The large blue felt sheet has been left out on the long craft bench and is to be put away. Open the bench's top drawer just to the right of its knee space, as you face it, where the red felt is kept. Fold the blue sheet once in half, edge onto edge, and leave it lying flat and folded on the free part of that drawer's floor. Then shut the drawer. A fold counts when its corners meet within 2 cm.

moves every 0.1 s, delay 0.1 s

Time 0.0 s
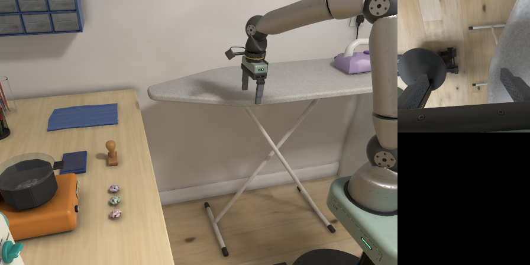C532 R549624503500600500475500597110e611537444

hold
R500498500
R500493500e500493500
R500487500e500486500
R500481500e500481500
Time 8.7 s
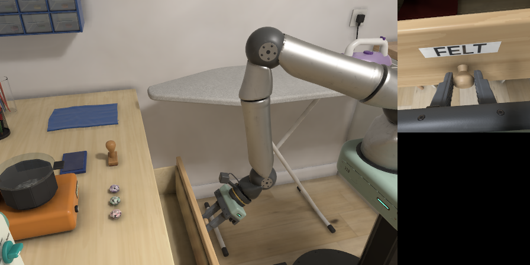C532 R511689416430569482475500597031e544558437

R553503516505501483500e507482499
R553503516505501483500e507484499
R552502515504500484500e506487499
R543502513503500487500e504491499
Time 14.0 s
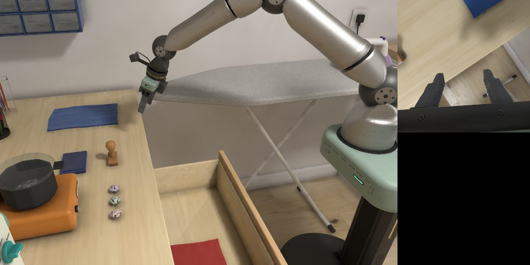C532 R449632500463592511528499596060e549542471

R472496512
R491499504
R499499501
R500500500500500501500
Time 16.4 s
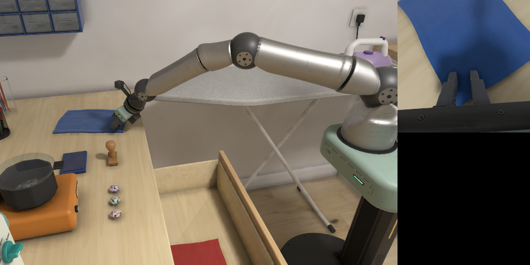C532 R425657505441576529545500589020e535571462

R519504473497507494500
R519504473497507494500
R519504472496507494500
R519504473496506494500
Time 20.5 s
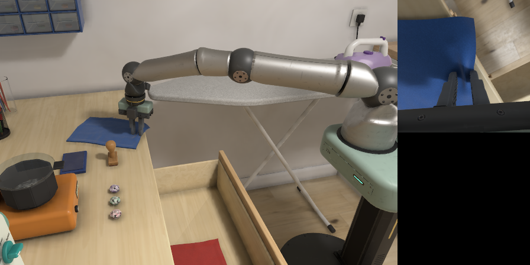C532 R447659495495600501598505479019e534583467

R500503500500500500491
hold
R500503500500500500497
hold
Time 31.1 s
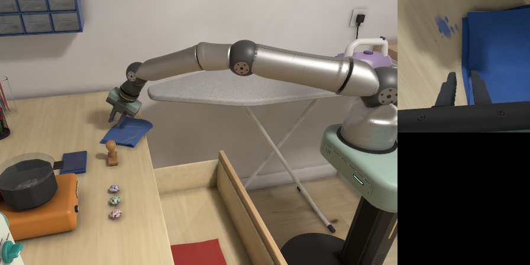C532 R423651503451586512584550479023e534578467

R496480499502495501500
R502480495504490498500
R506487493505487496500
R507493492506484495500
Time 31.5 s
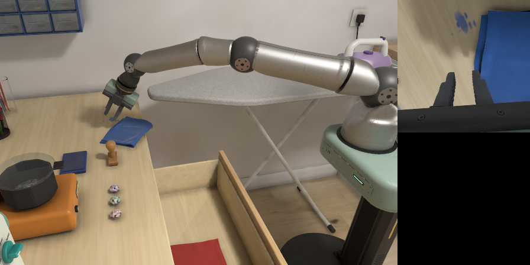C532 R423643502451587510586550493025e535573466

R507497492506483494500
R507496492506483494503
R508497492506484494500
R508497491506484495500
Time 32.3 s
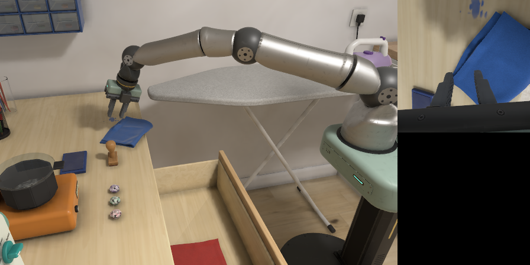C532 R429640494462593505583531547031e536568465

R508497492506484494500
R507497492506484494500
R508496492506483495500
R508496493506483495504
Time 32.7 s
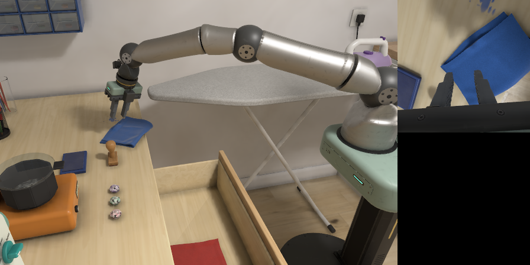C532 R433638491469595505570519569031e537566464

R508496493506484494500
R506497493505485494500
R504498495503490497500
hold
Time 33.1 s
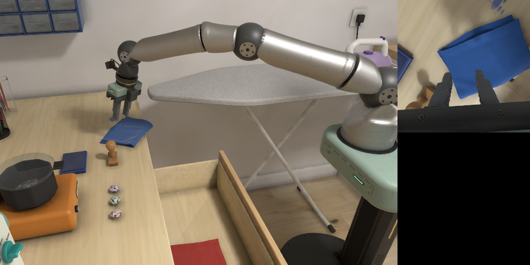C532 R436637488475597506554509583035e537564462

hold
hold
hold
hold
R497513498502493499500
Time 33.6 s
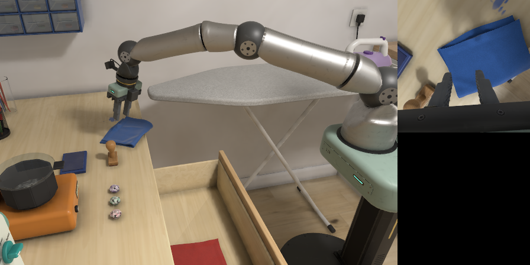C532 R436637488475597506554509584035e537564462

R493525495504486499500
R491531494505483499500
R492528495505483499500
R494525497504488499500
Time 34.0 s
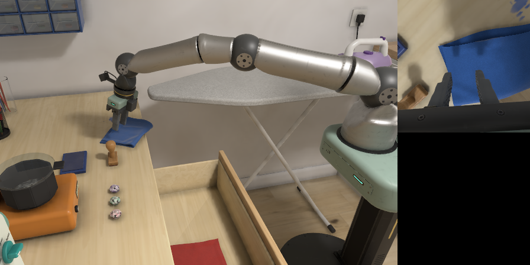C532 R433649486475597507533502594035e534576462

R497522498502493500500
R499518498501497500500
R499515500
R500510500
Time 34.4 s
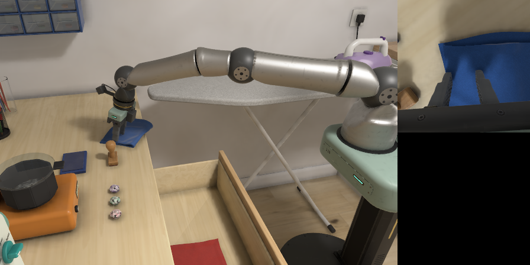C532 R432657485475597507527500596035e533583462

hold
hold
hold
R500502500500500500490
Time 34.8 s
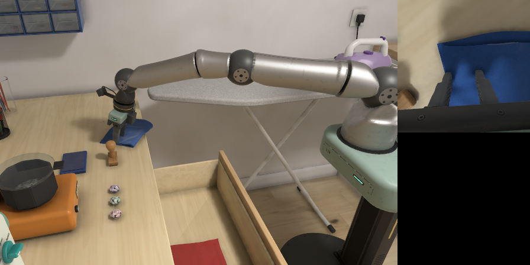C532 R432657486475596507527500596035e533583462

hold
hold
hold
R500502500500500500492
hold
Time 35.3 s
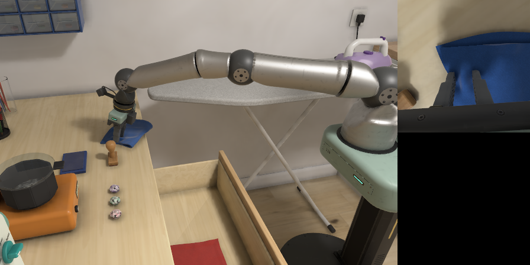C532 R431657486474596507527500596018e533583462

hold
hold
R501502500500500499491
hold
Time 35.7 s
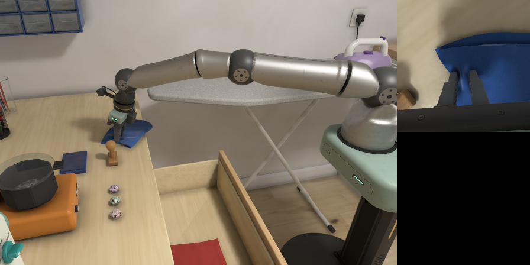C532 R432657486475596508527500596010e533583462

hold
hold
R500503500499500500495
R500503500499500500495
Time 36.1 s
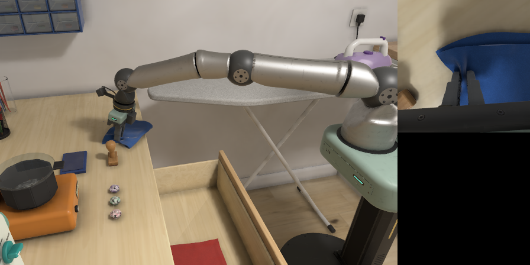C532 R431657486475596507527500596007e533583463

hold
hold
R501502500
hold
hold
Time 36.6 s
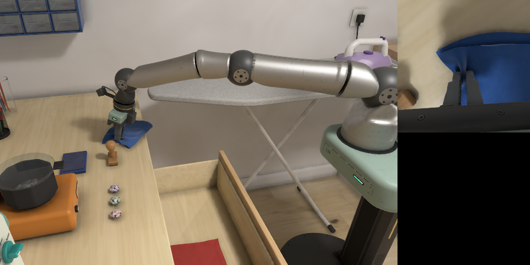C532 R432657486475596507527500596007e533583463

R503495502500500499500
R507487504500500498500
R508482506
R507483505500500499500
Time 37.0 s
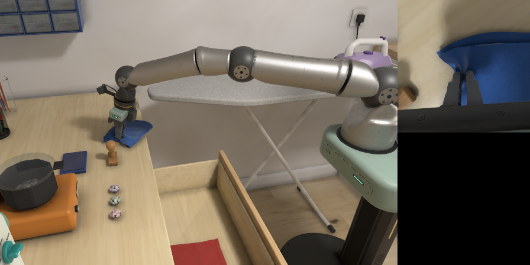C532 R433654487476597507527500596007e534577463

R504489502
R501496500499501499500
R500500500
R500500501500500500500
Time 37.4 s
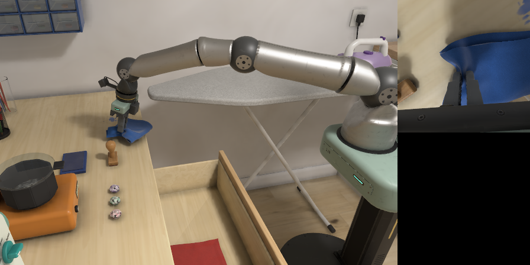C532 R435650488477597506527500596007e534575463

R500500500
hold
R500498500
R503486504500500499500
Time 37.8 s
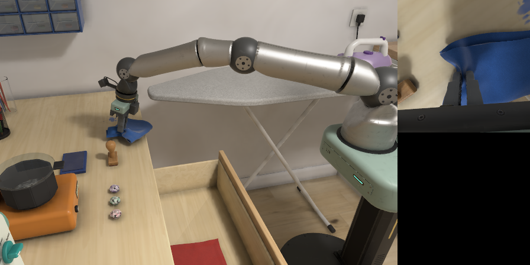C532 R435650488477597506527500596007e534574463

R505473507499500497500
R509464506499498497500
R513463502499496497500
R516460498499496497500
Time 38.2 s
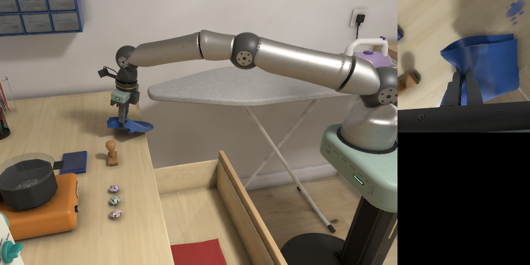C532 R437640490480598505526500597007e536570465

R516462496499496496500
R516462495499495496500
R516464495499495497500
R510477497500497498500
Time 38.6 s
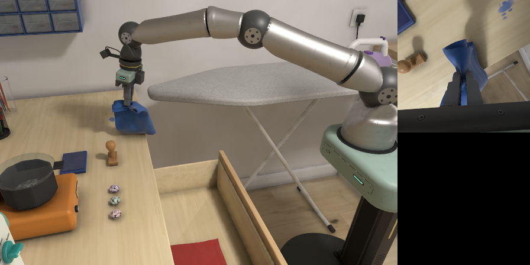C532 R445621488485599503518500598007e542552464

R503493499
hold
hold
hold
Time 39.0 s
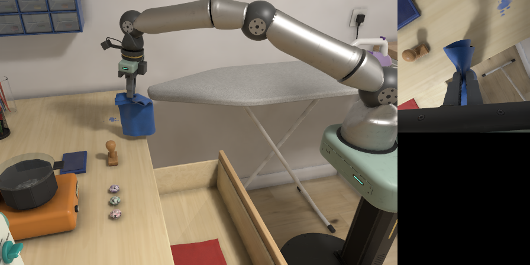C532 R446617488486599503517500599007e542551463

hold
hold
hold
hold
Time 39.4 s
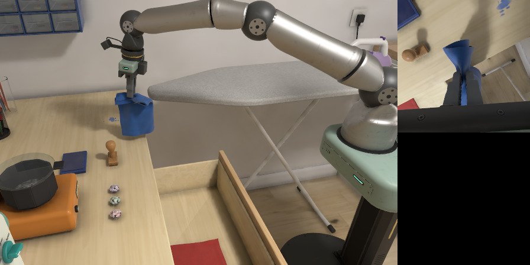C532 R446617488486599503517500599007e542551463

hold
hold
hold
hold
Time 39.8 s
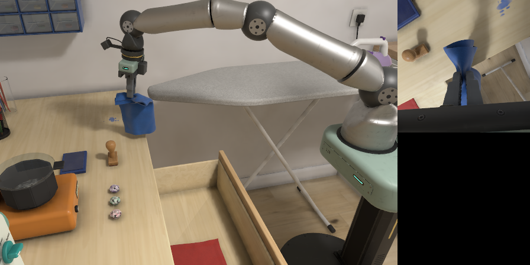C532 R446617488486599503517500599007e542551463

hold
hold
hold
hold
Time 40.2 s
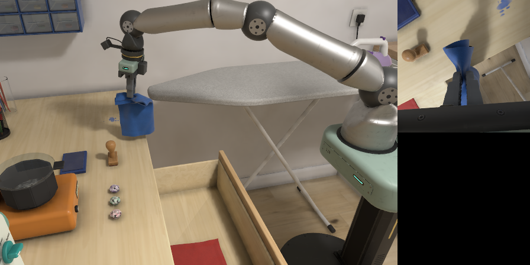C532 R446617488486599503517500599007e542551463

hold
hold
hold
R517500499500493501500
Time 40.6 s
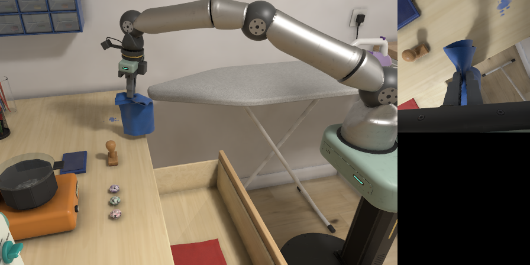C532 R446617488486599503517500599007e542551463

R535501498500487501500
R545498497500484501500
R546501496500482501500
R546504495500482501500
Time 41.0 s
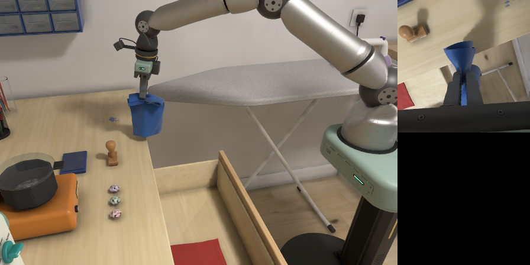C532 R461617487484599500497500600007e556530463

R543509495500482501500
R532523496499487500500
R520539496499494499500
R510550495
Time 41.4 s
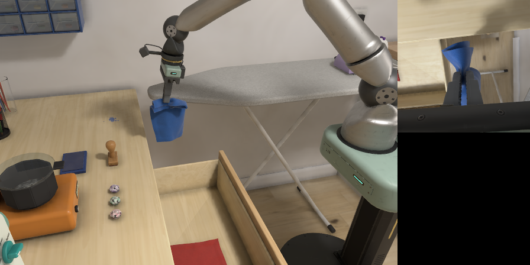C532 R478625485483598496476500597007e563523466

R505553496
R503553497
R503554496
R504549490501500501500
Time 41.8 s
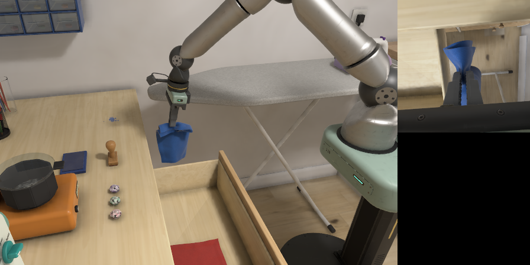C532 R480648483484599496475500597007e555533468

R505540483502500501500
R507530475504501501500
R508521470505501501500
R508516467505501501500
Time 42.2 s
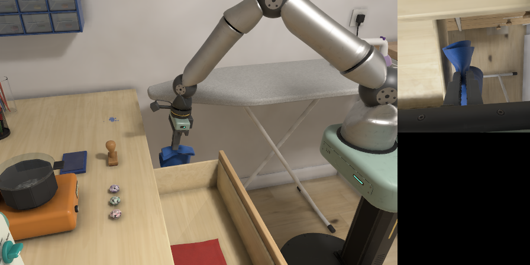C532 R482665475482598500476496597007e549538461

R508515468506501502500
R508517469507501502500
R508519470507501502500
R507520470507501502500
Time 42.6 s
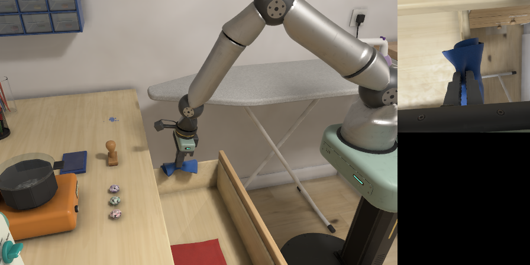C532 R486672461480598509478487597007e546540442

R507519470508501502500
R508520470507501501500
R508520470505501501500
R507520470503501501500
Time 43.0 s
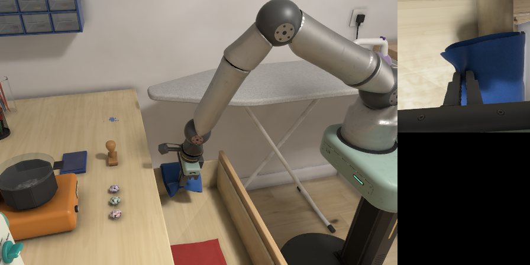C532 R489681447478596519480476595007e546548420

R507520469
R508520469499500500500
R508518469497499499500
R507518472494499498500
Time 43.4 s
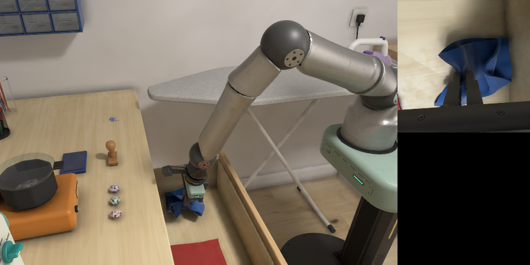C532 R493690434478596519480476595007e547554410

R506518479492499498500
R503517488491498498500
R501516496492498498500
R500512500494499499500
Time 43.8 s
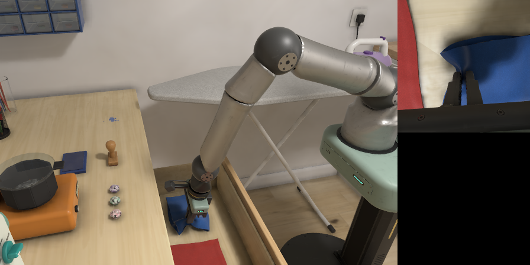C532 R495698426480598508477488597007e542558419

R500505500
hold
hold
R500501500500500499508
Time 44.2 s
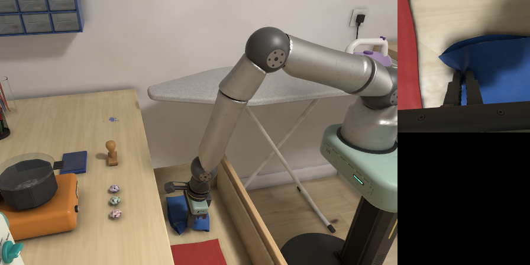C532 R495700426481598504477491597007e540558422

R500500500
R500499500500500500515
hold
R500496500
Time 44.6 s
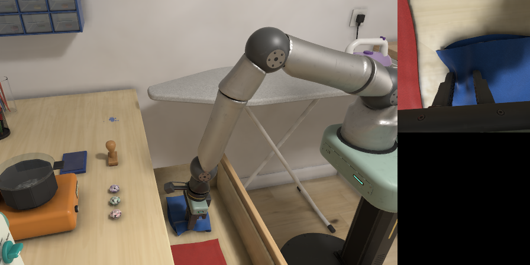C532 R495699426481598504477491597030e541558422

R501479503498500499500
R502462507496499498496
R506455512497499497500
R511456514498500495497
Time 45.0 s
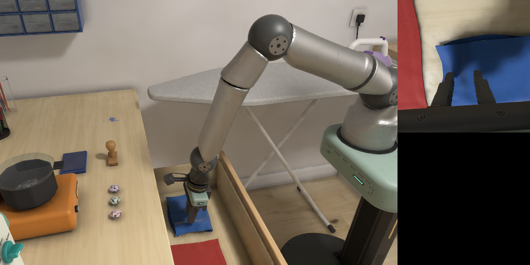C532 R496688428483599501476495597026e544546430

R514457516499500494500
R514457518499500494497
R514458517499500494500e523468512
R513461516499499495500
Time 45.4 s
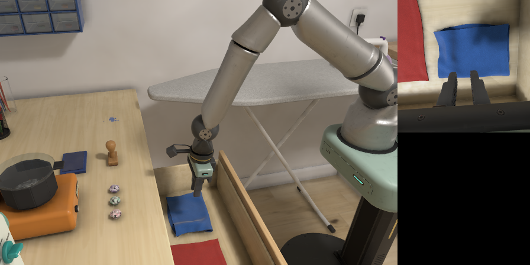C532 R502669435491600499476498597020e554530437

R509476510500500496500
hold
hold
R500500500
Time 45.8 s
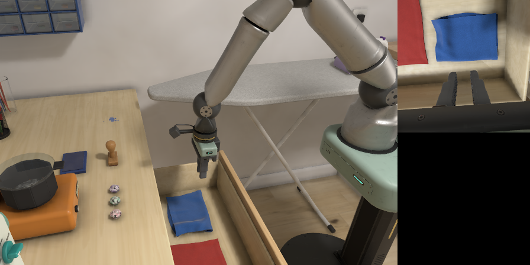C532 R505660439495600499476500597020e557526439

R499503499500500500494
R492519493500500501500
R486537487499500501495
R483545484499500501500
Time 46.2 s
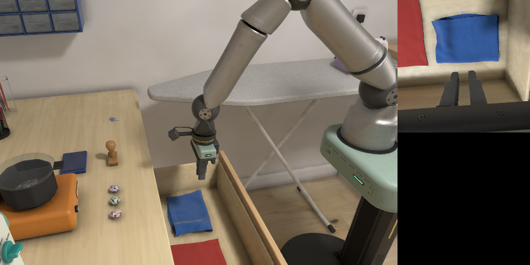C532 R502666437494600499475500597008e552533437

R483545484500500502492
R483545483500500502500
R484544485500500502500
R489537489
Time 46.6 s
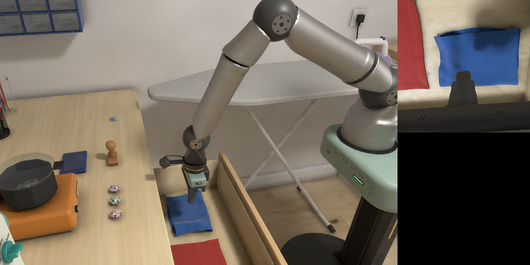C532 R495686430493600498475500597000e542550432

R494528493
R498522495
R501518496
R502511493
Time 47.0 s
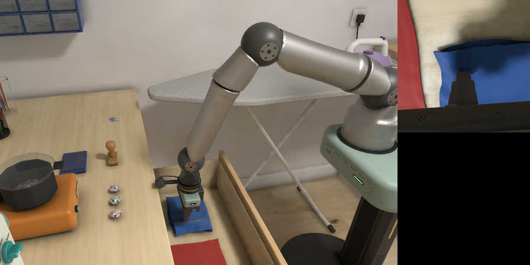C532 R493698427492600498475500597000e538560430

R502504491
R503502489
R503498490
R504480495
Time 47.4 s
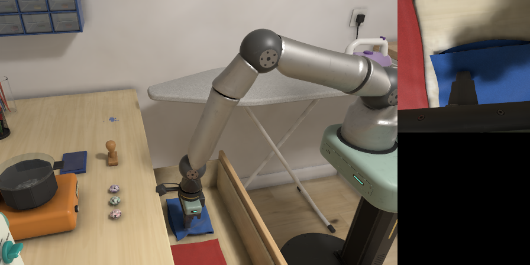C532 R493700423492600498475500597000e538561428

R506460503
R509452512
R513454518500500499500
R514456521500500498500
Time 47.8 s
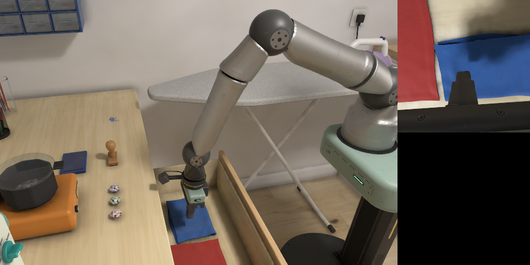C532 R497684425492600498475500597000e546543430

R515456522500500498500
R515457523500500498500
R514460521501500498500
R509476512
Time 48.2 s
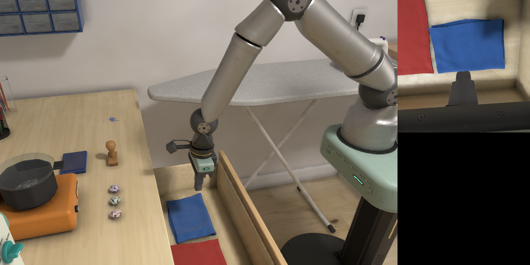C532 R504664435494600498475500597000e556527437

R503492504
hold
hold
R491521502
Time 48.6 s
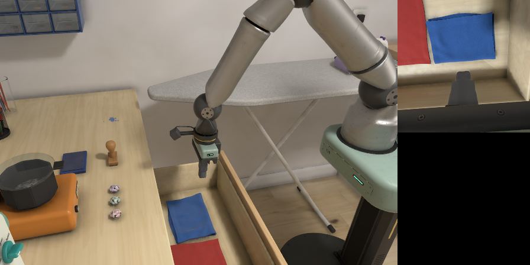C532 R505660437495600499475500597000e558526438

R483542503499500501500
R480550504
R481548504500500502500
R481548503500500502500
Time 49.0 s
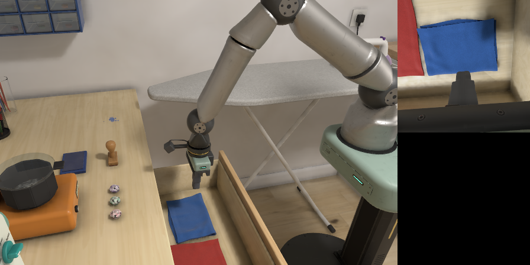C532 R498677438494600498475500597000e545542439

R482546503500500502500
R488537503
R494527501
R498519501499500501500
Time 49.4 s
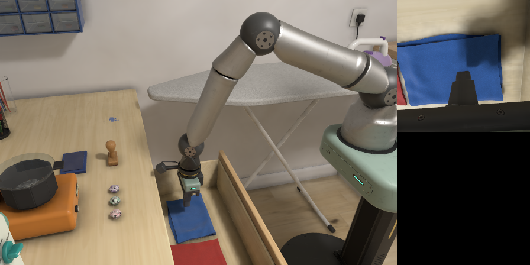C532 R492695440493600498475500597000e538558440

R499516501
R498509504
R498503507
R498501510
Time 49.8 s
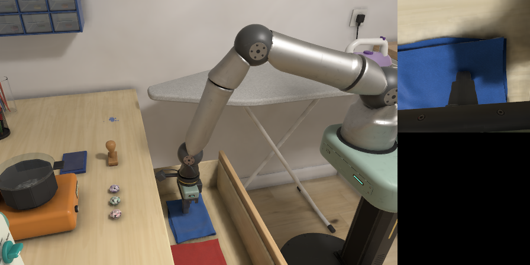C532 R491701441492600498475500597000e536561443

R499498509
R500479505
R503460501
R509453498501500500500
